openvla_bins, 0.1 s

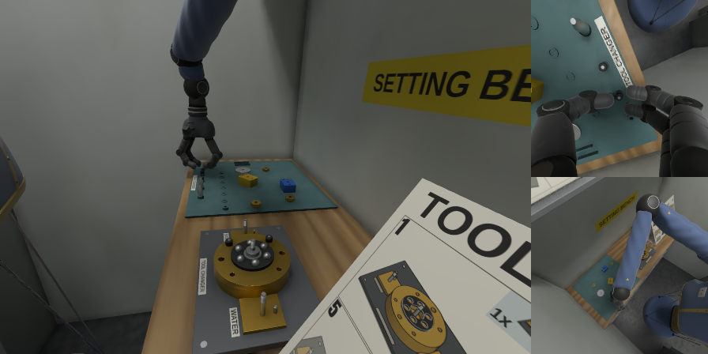R -227 -34 838, -5 93 37, -95 -15 26, 16, tips 0 -20 159, 15 19 160, -15 18 160. Camera 328, 5 -93 -37

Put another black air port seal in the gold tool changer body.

128 131 129 128 128 128 27 128 128 128 128 128 128 128 128 128
